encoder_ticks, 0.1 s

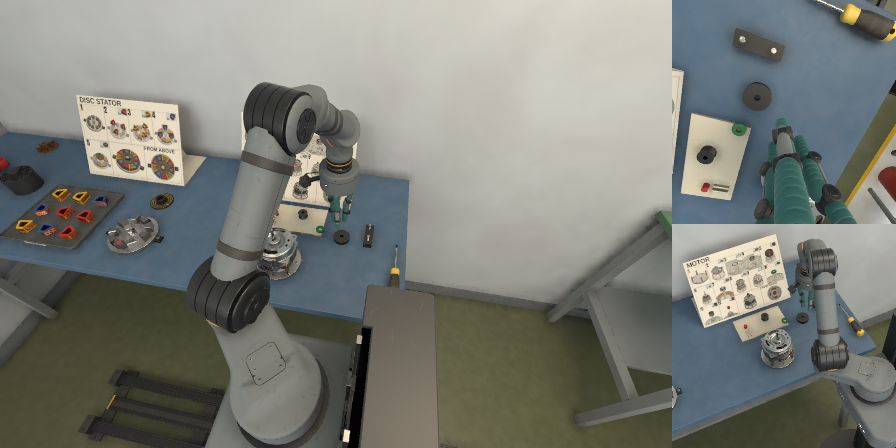R joints 46 61 37 95 -16 57 -3, 53 -490 148, 0 1 -100, -87 49 1, 22. Torso joints 855. Base. Camera -46 92 816, 12 -64 -76, -98 -18 0
2569,2743,2467,3127,1869,2697,2019,22,855,0,0,2048

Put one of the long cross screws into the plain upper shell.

2626,2732,2542,3054,1871,2685,2066,22,855,0,0,2048
